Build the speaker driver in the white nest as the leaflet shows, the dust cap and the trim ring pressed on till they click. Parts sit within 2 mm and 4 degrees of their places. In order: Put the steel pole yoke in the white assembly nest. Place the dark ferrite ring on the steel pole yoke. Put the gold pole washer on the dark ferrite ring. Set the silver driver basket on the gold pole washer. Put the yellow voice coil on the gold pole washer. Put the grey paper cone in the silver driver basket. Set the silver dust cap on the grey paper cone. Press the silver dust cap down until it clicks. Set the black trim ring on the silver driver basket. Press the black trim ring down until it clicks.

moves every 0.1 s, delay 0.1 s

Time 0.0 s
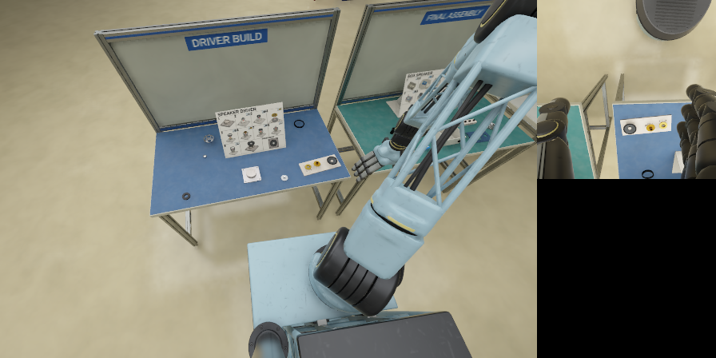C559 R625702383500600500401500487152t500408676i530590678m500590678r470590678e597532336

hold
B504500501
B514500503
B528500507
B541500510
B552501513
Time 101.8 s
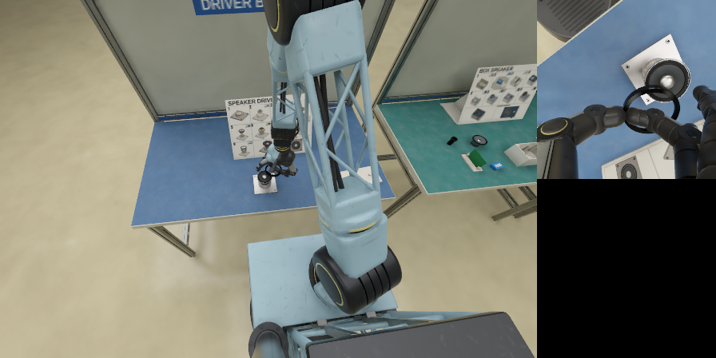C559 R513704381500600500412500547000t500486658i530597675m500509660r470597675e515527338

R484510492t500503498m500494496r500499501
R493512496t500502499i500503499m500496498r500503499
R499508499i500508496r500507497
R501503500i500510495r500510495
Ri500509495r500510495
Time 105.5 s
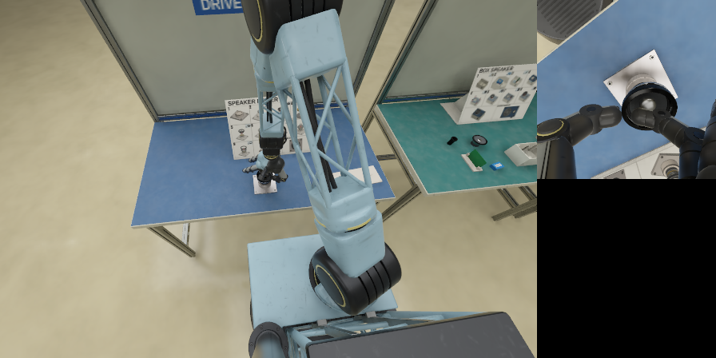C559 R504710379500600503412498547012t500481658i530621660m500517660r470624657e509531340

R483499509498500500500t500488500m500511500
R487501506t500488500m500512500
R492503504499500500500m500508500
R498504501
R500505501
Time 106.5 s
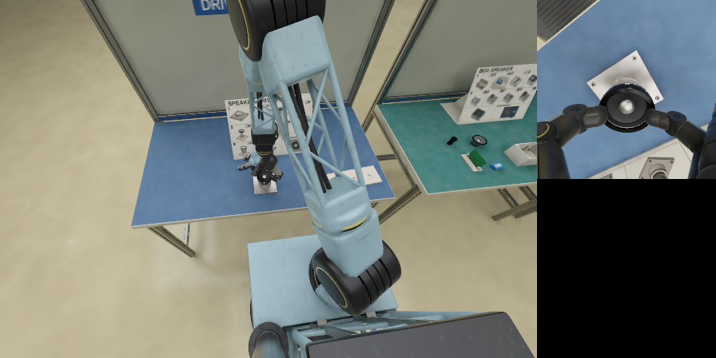C559 R498711383500600500412500547045t500464657i530622659m500533659r470624657e504534341

R499506500m500502502
Rt500499502
R500506500m500503503
hold
Rt500499503m500503504
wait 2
R500508500m500504504
hold
R499509499t500498503
hold
Rm500505504
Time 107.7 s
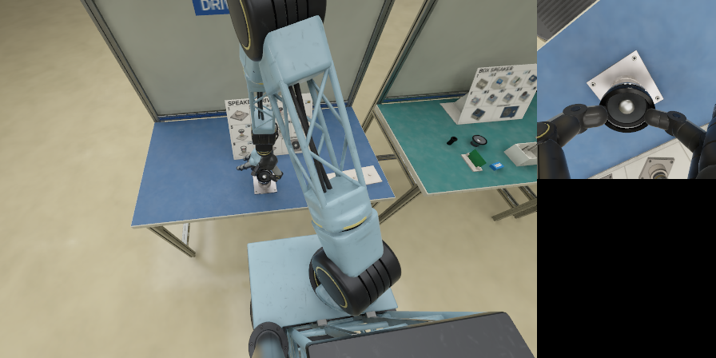C559 R497711383499600500412499547045t500464657i530622659m500533659r470624657e504534341

hold
Rt500498504
Rm500505505
R500508500m500506505
R499504500t500497504
R499500499
R499500499
Rm500506503
R499502498t500500499i500502498m500501501r500499501
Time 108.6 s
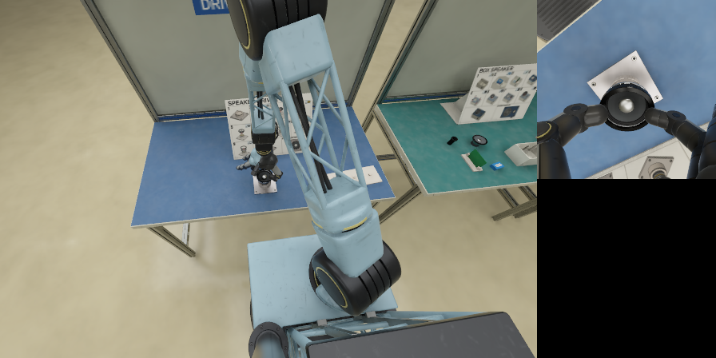C559 R498710383500600500412500547047t500464660i530622659m500534662r470624657e505533340

R499503497t500502498i500499501m500496498r500495505
R499503497t500504498i500494505m500494498r500493506
R499503497i500491507m500494498r500493506
Rt500502499i500491507m500496498r500492506
Rt500500499i500493505m500500498r500492506
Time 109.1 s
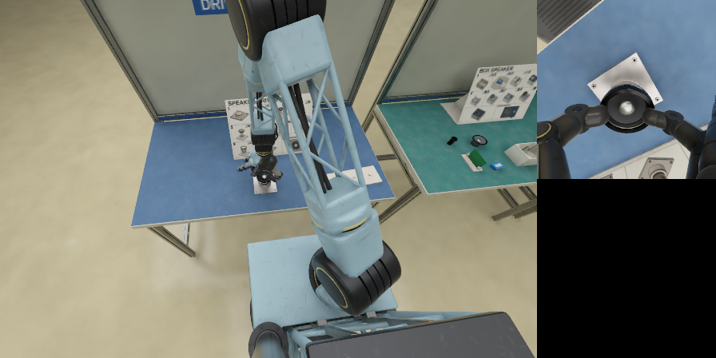C559 R497710382500600500412500547040t500466658i530617663m500530660r470619662e504533340

Rm500502499r500492505
Rt500500501i500510492m500503501r500510491
Rt500496501i500511491m500505501
Rt500496502i500511491m500505502r500512490
Rt500495502i500506494r500505496
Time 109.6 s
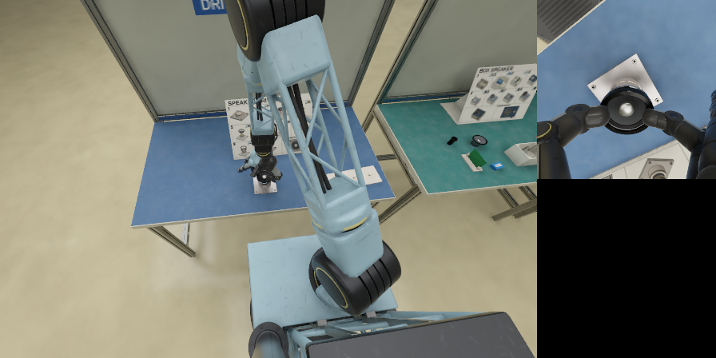C559 R497711381500600500412500547040t500467657i530618663m500530659r470619661e504534340

R500500500m500504502
R500495500t500496501m500504501
R500490500t500497501m500504501r500501500
R501486501499500501500t500499500i500501500m500501500
R502486503498500501500t500499502m500502503
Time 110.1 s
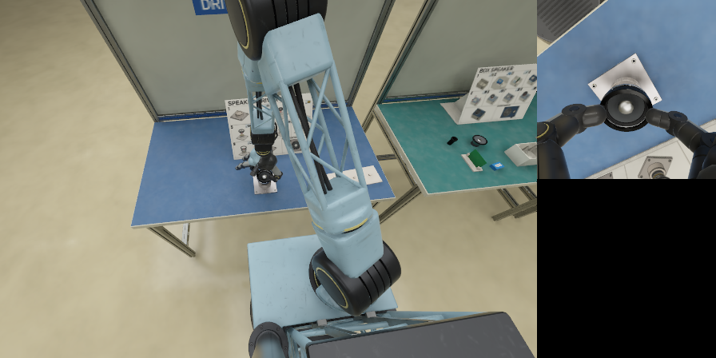C559 R497708381500600500412500547050t500462659i530624657m500535660r470625657e504532338

R503490505497500502500t500496508m500504508
R502494505496500502500t500492513m500505512
R502497504495500503500t500491514m500504512
R502499503495500503500t500491510m500511510
R502500502496500503500t500491505m500512506
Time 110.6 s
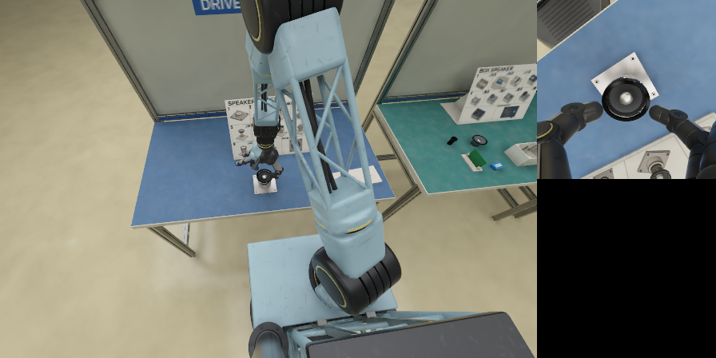C559 R498704383496600495412499547064t500455670i530625657m500542672r470625657e510530338

R501500502497500502500t500491502m500512503
R500501500
R500502499m500504500
R500505499t500498500
R499508499
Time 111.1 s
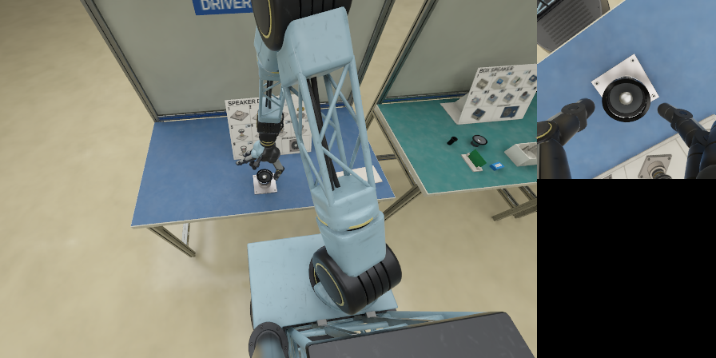C559 R498704384494599490412499547089t500443676i530625657m500555678r470625657e513531341

R499511499t500499500
R499511499e495508507
R500509499
R500507499
hold
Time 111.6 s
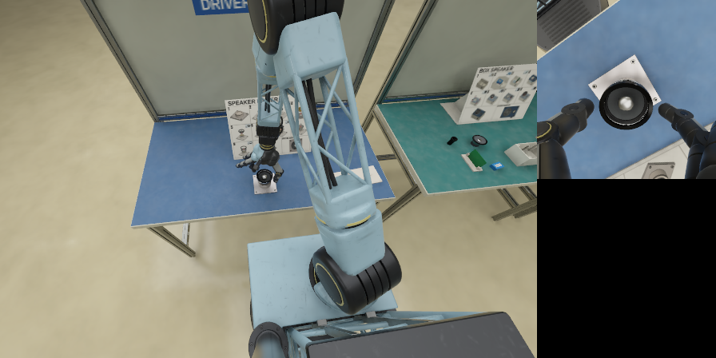C559 R498709383494599490412499547091t500442676i530625657m500556678r470625657e511534344

hold
hold
Rt500501500m500498500
Rt500504500m500495500
Rt500508500m500491500
Rt500510497m500490497
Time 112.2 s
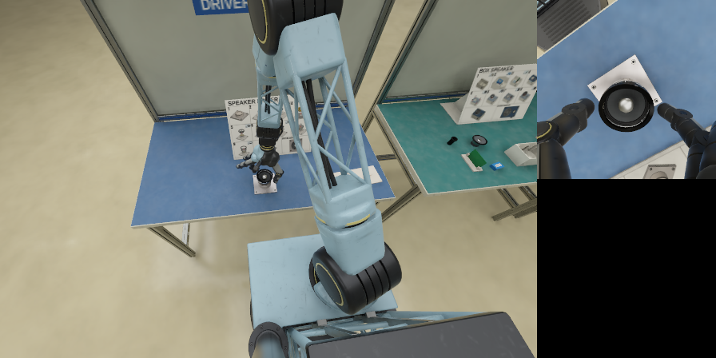C559 R498710383494599490412499547087t500443676i530625657m500554678r470625657e511535345

Rt500507498m500495500
Rt500504500m500496498
Rt500501501m500495500
Rt500503501i500497503m500489499r500497503
Rt500505500i500493506r500492507
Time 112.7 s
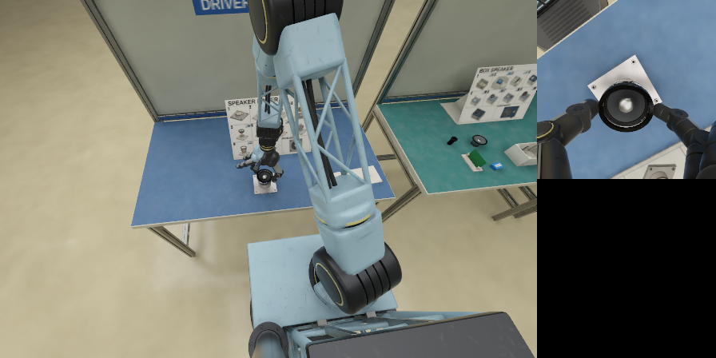C559 R498710383494599490412499547074t500449675i530625657m500546677r470625657e511535345

R500499499501500499500i500491508m500492499
R500498499503500498500i500492507m500493498r500492507
R499497498506500497500i500493505r500493506
R498498498507500496500i500495504
R498498498506500496500i500496503r500496503
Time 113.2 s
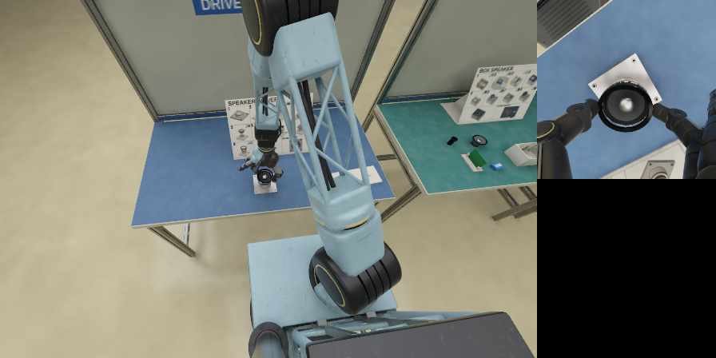C559 R498709383497600496412499547072t500450676i530613667m500545676r470614666e509533343

R499499498504500497500i500495503r500497502
R499499499503500498500i500498501
hold
Ri500497502r500499501
hold
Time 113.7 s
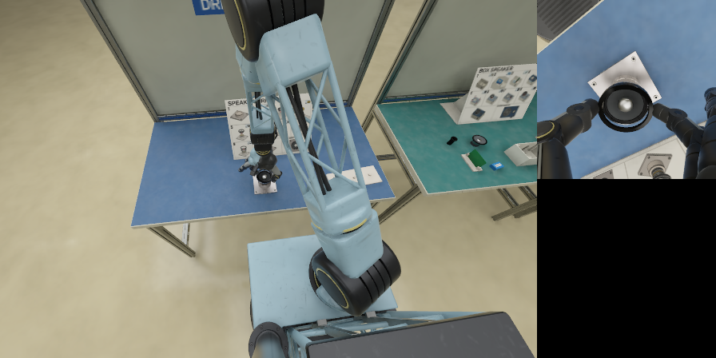C559 R497709382500600501412500547072t500450676i530610669m500545676r470610669e503532338

hold
R500501499500500498500r500501499
R500501499500500497500
R499502500500500497500
R500502500r500498501
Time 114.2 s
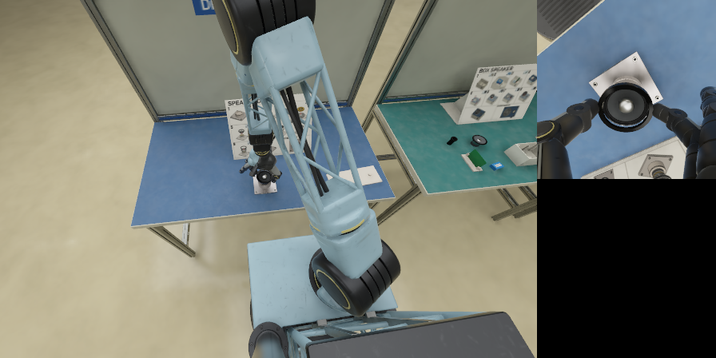C559 R497709382503600501412502547072t500450676i530606672m500545676r470610669e501533337

R500502500
R500503500r500496502
R500503501r500496502
R500503501r500496502
Rr500495502
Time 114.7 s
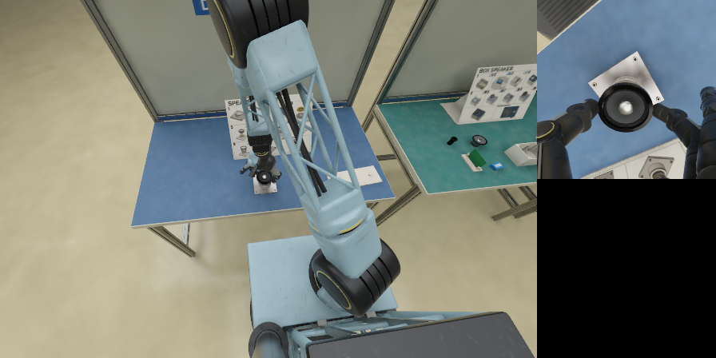C559 R497711382504600501412503547072t500450676i530606672m500545676r470605671e498534337

hold
Rr500496502
hold
Rt500507500i500501499m500489499r500500501
Rt500512499m500482497r500501500
R501501500t500516498i500499500m500477495r500499501
R501502500i500496502m500477495r500497501
R501503499i500495503
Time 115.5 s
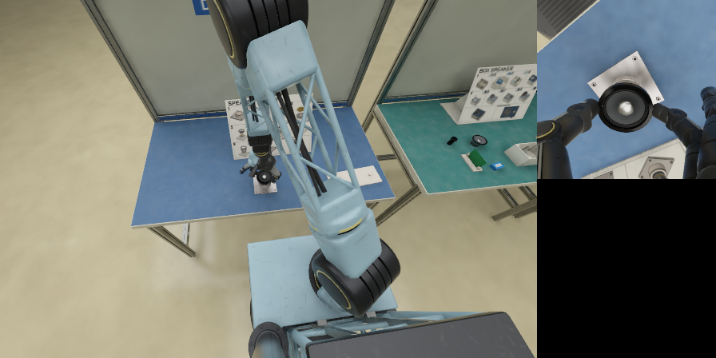C559 R497711382504600501412503547071t500450676i530605671m500544676r470601674e498535337

R500504500i500494503m500477495r500497501
R500504500i500495502r500497501
R501505500
R501505500i500496502r500497501
R501505500
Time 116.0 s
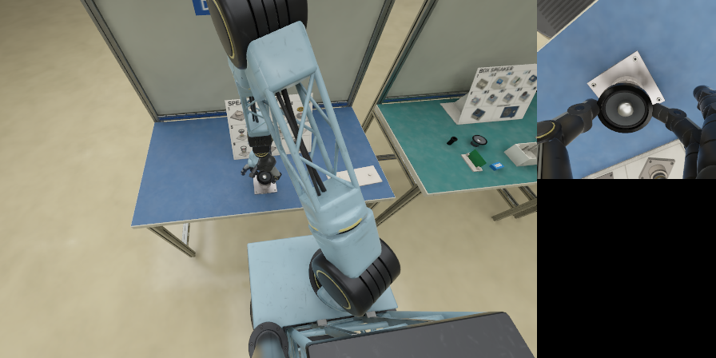C559 R497712382504600501412503547067t500452675i530598675m500542675r470596675e498535338

Rt500515498i500497501m500481494
hold
Rt500515498
hold
hold
R499502500
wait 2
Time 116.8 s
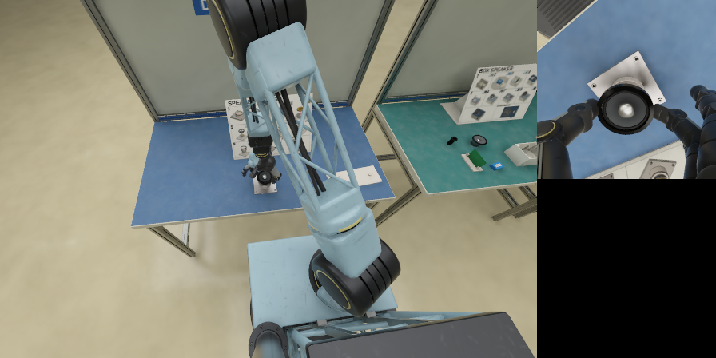C559 R497713382504600501412503547068t500452676i530594676m500543674r470595676e498536339

hold
hold
R499502500
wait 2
R499501500
hold
R499501501
Rm500480496
hold
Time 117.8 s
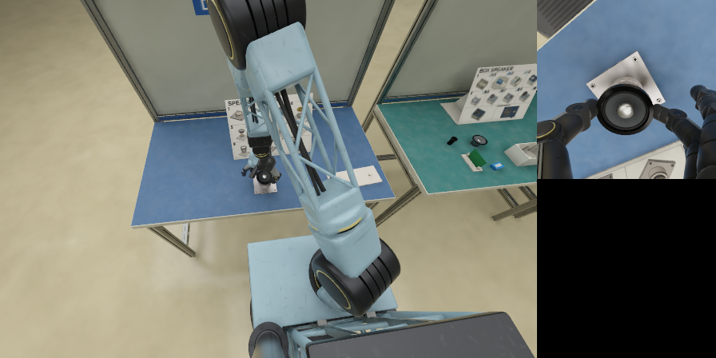C559 R497713382504600501412503547065t500452676i530594676m500541673r470595676e498536339

hold
hold
R500500500
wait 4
R500500500
hold
hold
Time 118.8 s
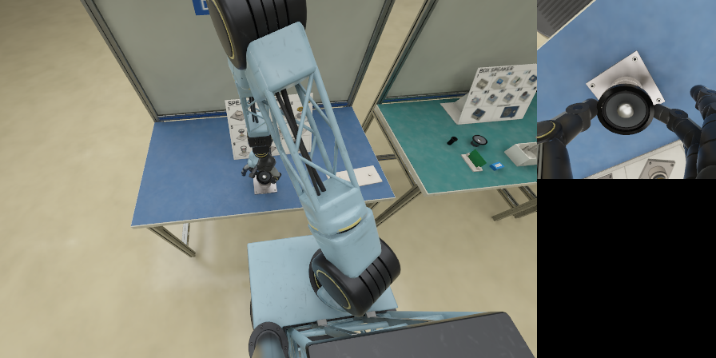C559 R497713382504600501412503547070t500451676i530594676m500544674r470595676e498536339

hold
Rt500516498m500479496
Rt500508499m500490499
Rt500500499m500500501
Rt500499500
Rm500500502
Rt500499501m500500503
Rt500498501i500502499m500501503r500502499
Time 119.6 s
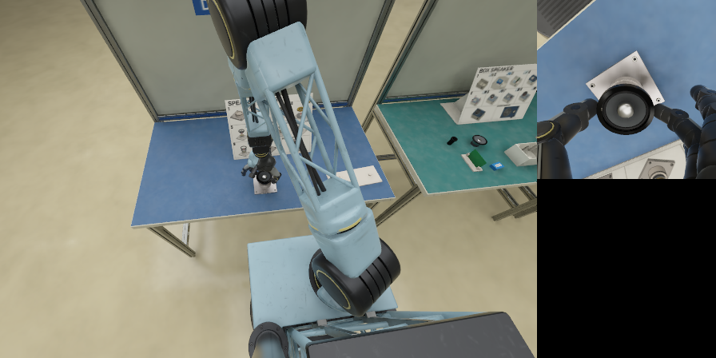C559 R497713382504600501412503547074t500449676i530594676m500546675r470595676e498536339

Rt500492501i500506498m500506502r500506498
Rt500486501i500515492m500509501r500515492
Rt500485500i500517490m500511500r500517491
Rt500489499i500516490m500509500r500516490
R500497500i500514490r500515490
